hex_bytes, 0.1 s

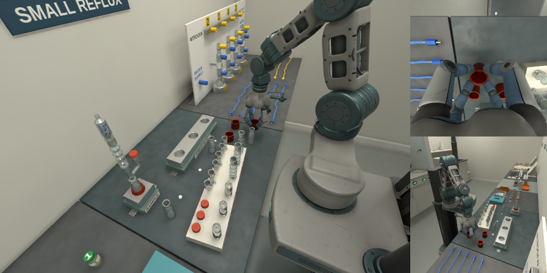R 195 523 687, 0 100 1, -94 0 -33, 36, tips 0 -26 157, 27 0 157, 0 28 157, -27 0 157. Base. Camera 604, -5 66 75, 100 7 0

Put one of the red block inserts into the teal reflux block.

7788CF766800800800DED800800800800800800800800800800800800800800800
